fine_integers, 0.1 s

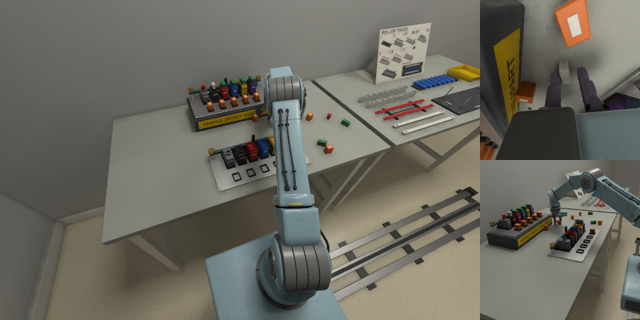R 676 -252 30, 1 -1 -100, -83 -55 0, 25. Base. Head -20 50. Camera 13 157 616, 60 -23 -77, -35 -94 0
67614,-25244,3010,27683,-14814,144,2480,0,0,0,-3576,8716

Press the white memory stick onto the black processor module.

67450,-25395,2610,27674,-14824,156,2480,2,1,0,-3576,8717
